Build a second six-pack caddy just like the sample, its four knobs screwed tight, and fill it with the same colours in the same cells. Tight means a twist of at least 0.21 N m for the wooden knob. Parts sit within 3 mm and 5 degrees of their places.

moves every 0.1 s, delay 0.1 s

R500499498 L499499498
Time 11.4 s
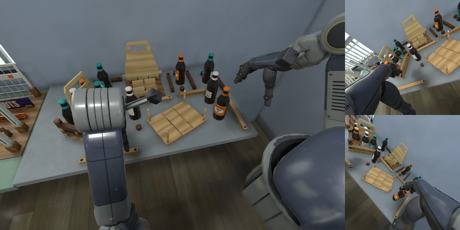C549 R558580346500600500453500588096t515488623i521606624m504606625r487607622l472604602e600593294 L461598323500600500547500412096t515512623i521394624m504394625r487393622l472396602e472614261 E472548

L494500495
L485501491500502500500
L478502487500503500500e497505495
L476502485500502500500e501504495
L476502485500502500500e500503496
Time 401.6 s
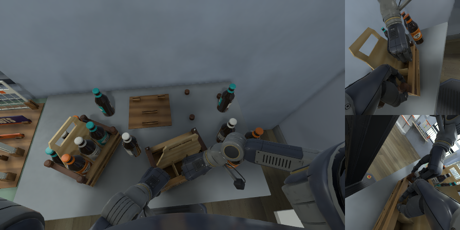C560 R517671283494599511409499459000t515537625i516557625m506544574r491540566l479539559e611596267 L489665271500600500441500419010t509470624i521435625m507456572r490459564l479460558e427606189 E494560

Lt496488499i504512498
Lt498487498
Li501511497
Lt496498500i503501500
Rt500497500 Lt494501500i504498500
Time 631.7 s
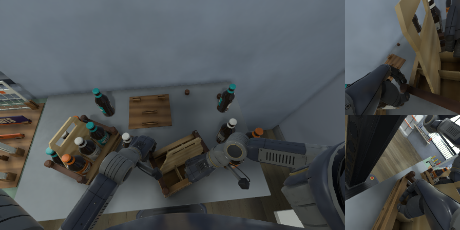C560 R520671281494599509411499455000t515536624i516557626m506544574r491540567l479539559e613591271 L476665301500600500466500406024t515475625i524436626m506435625r490459565l479461559e427621210 E494560

L500500500500504500500m500506500
Rt501498501 L500500499500510500500i500499500m500506500
Ri499506501 L500500499500514500500t501491498i499506498m500504498
L500500498500516500500t502480495i498511497m500508495r500500498l500500498
L500500498500516500500t503471490i498516495m500513493r500500497
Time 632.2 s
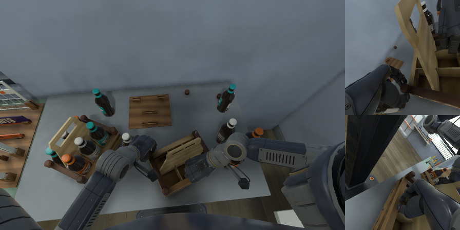C560 R520671281494599509411499455000t515536625i516556626m506544574r491540567l479539559e613591270 L476665302500600500451500413021t515474624i524437625m506439626r490459565l479461559e425621211 E494560

L501500499500515500500t503469488i497518494m499515492l501500497
Ri499505500 L501499499500515500500t503469488i497520493m499516492r500500497
L500499499500516500500t503472490i497517494m499514493r500500497l501500498
Ri499505500 L500499499500516500500t502478493i498514495m501511495l500500498
Ri499504501 L500499499500515500500r500499497l500500498
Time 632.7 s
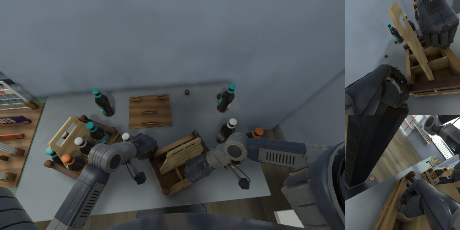C560 R521671281495599509411499455000t515537624i516558625m506544574r491540567l479539559e613591270 L476665301500600501430501429018t515472624i524438626m505440625r490459561l479461556e425623214 E494560

L499500499500515500500t503476492i497515495l500500498
Rt501496501 L499500499500515500500t503473490i497516494m499513494r500499497l500499498
Ri500503501 L499500499499515501500t503476492i498515495m499512495l500499498
Rt501496501 L499500499500515501500t503473490i498517494m499513494r500499498l500499498
Ri500502501 L499500499500515500500t503476492i497515495m500512495
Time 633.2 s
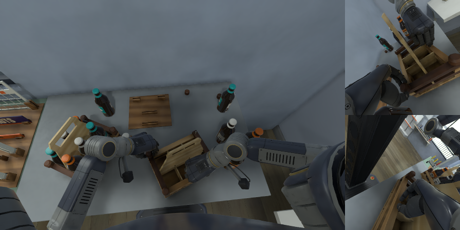C560 R521671281495599509411499455000t515537624i516559625m506544574r491540567l479539559e613591270 L476665301500600500411500454018t515472624i525438626m506439625r490458557l479460552e429626221 E494560

L499500499500515500500t502478492i497514495m500511495r500499499l500499499
Rt501495501 L500500499500516500500t503474491i496516494m499512494
Ri499502501 L499500499499516501500t503476492i497515495m499512495
L499500499499515501500t503478493i497514495m499511495
L499500499500515500500i498515495
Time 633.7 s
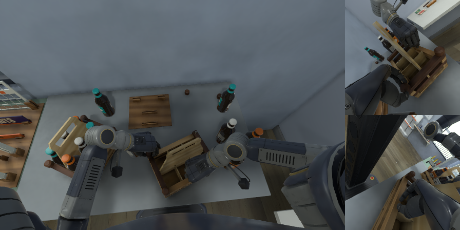C560 R520671281494599509411499455000t515536624i516558625m506544574r491540567l479539559e613591270 L476665301501600500402501479018t515472624i524438626m506439625r490457556l478459551e435628226 E494560

L499500499500515500500t503474491i498517494m500512495
Rt501497501 L499500499500515501500t503471489i497518493m500514494
L499500499500515501500t503474491i497517494m500512495
L500500499500515500500t503472489i497518493m500514493
L500500499500515500500t503474490i498517493m500512494
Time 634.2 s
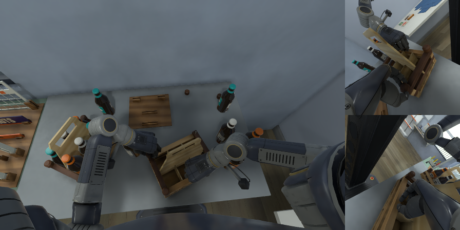C560 R520671281494599509411499455000t515536624i516557626m506544574r491540567l479539559e613591270 L476665301501600500400500508018t515472624i524438626m506439625r490457556l478459551e443630234 E494560

L499499499500515501500t502477492i497515495m500510495
L499499499500515501500i497514495
L499500499500515500500t503474491i497516495m499512495
Rt501497501 L499500499500511500500t504471489i497518493m499513494
L499499499500505501500t503477493i497514495m499510496
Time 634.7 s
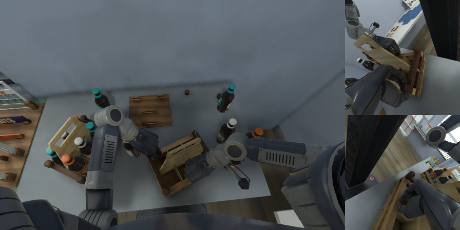C560 R520671281494599509411499455000t515536624i516557626m506544574r491540567l479539559e613591270 L476665301501600500408501538018t514472624i525438626m506439625r490457556l478459551e451630242 E494560

Lt504476492i496515494m500511495
Lt504473490i496517494m500513495
Lt505471489i497518493m500513494
Rt501498501 Lt502485496i499509497m499507497
Lt500501500i500499500m499500500
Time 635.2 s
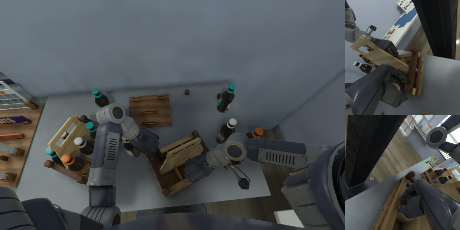C560 R520671281494599509411499455000t515536624i516557626m506544574r491540567l479539559e613591270 L476665301500600500409500541018t514472624i525438626m506439626r490457556l478459551e451630243 E494560

Lt500502500i499498500m500498500
Ri499503501 Lt500503500i499497500m500497500
Rt501497501 Lt500503500i500497500m500496500
L500500500t500507500i500490500m500490500r500501502l500501501
Lt501505500m500490499r500501504l501503503
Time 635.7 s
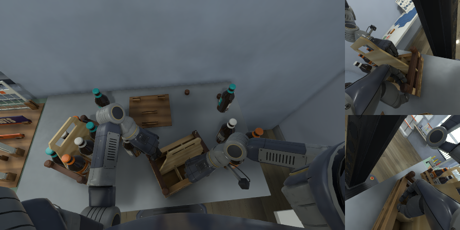C560 R520671281494599509411499455000t515536625i516557626m506544574r491540567l479539559e613591270 L476665301500600500409500540027t514476624i524434626m506434626r490457556l478459551e451630243 E494560

Li499494499m501494499r500503505l501502505
Lr500501506
Ll500500502
L500500499500489500500r500499503l500500502
L499501499500471500500r500500502
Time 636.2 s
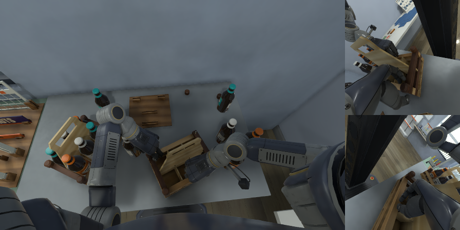C560 R520671281494599509411499455000t515537625i516557626m506544574r491540567l479539559e613591270 L476665301500600500408500538039t515480624i523426625m507427625r490460564l479461556e451630243 E494560

L499501499500460500500r500500502l500500502
L499500499501457500500l500500502e453492460
Ri499504500 L500499499501457499500e453487460
L500499500501456499500e460484464
Rt501497500 L500500500500456500500
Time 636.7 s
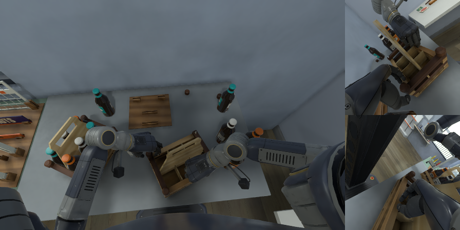C560 R521671281495599509411499455000t515537624i516558625m506544574r491540567l479539559e613591271 L476665301499600500410499457039t515480624i523426625m507427625r490459566l479461559e428626222 E494560

L500500499500456500500
Rt501496501 L501500499501457500500
L501500499501457500500
L501499500501468499500
Ri499502501 L501499501501486499500
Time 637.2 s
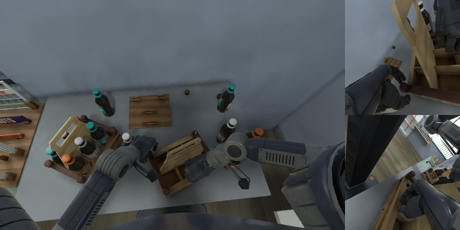C560 R521671282495599509411499455000t515537624i516558625m506544574r491540567l479539559e613591271 L476666301500600499460499408039t515480624i523426625m507427625r490459566l479461559e425621212 E494560

L500500501501497500500
hold
hold
Lt500495500i500504500m500504500
L500500499
Lm500504500
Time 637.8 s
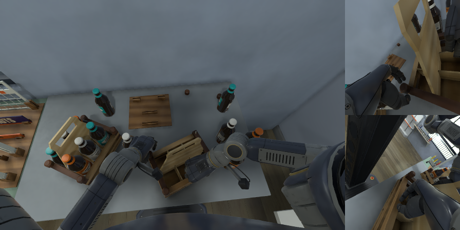C560 R521671281495599509411499455000t515536624i516558625m506544574r491540567l479539559e613591270 L476665302500600501466501406037t515479624i523427625m507427625r490459566l479461559e425621211 E494560

Lt500496500i500504500m500504500
Lm500504500
Lt500497500i500504500m500504500
Ri500502501 Lt500501500i500504500m500504500
Lm500504500
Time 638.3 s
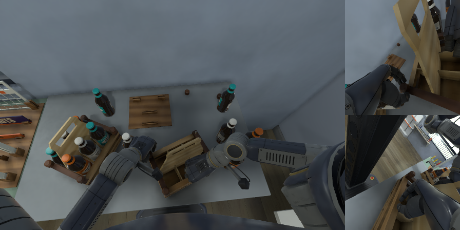C560 R521671281495599509411499455000t515536624i516558625m506544574r491540567l479539559e613591271 L476665301500600500466500406025t515474624i523434625m507435625r490459566l479461559e425621211 E494560

Li500504500m500502500
Li500504500m500499500
L500500500500504500500i500504500
Rt501498501 L500500499500510500500t501491498i500503499m500504498
L500500499500514500500t502479494i499508497m499511496r500500497l500499498
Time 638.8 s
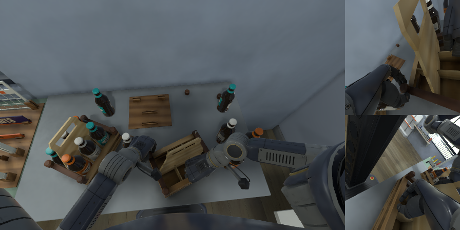C560 R520671281494599509411499455000t515536624i516557625m506544574r491540567l479539559e613592270 L476665301500600501461501408024t515475624i524438626m507435625r490459566l479461559e425621211 E494560

L500500499500515500500l501500497
L500500500500515500500t501480494i498511496m499510496r500500497l501499497
L500499500500516500500t501479493m500510496r500500497l501499498
L500499499500516500500t501478493i498512496m500510496l500500498
L500499500500515500500r500500497l500500498
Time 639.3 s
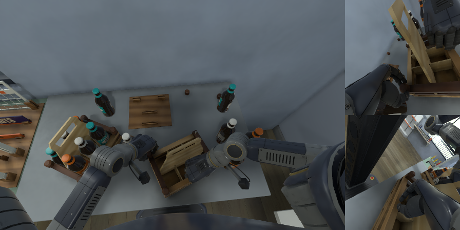C560 R520671281494599509411499455000t515537624i516557626m506544574r491540567l479539559e613591270 L476665301500600500434500425019t516472624i524437625m506438625r490459561l479460555e423622214 E494560

L500500500500515500500r500500497l500500498
Rt501497501i499502501 L500500500500515500500
L499499500500515500500r500499497l500499498
L499499500500515500500
L500500500500515500500t501477492m499511495l500499498
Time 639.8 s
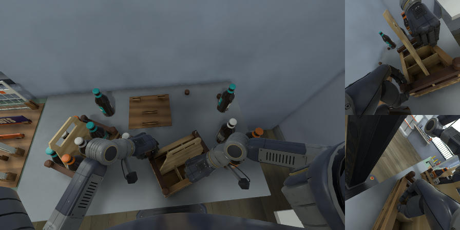C560 R520671281494599509411499455000t515536625i516557626m506544574r491540567l479539559e613591270 L476665301500600500416500446019t516472624i524437625m506438625r490459557l479459552e425624219 E494560

L500499500500516500500t501474491i498514495m499513495r499499499
L500499500500516500500t502470489i497516494m499514494l500499499
Rt501497500 L500499500500515500500t502469488i497517494r499499499
Ri499504500 L500499500500515500500m500514493r500499499
L500499500500515500500
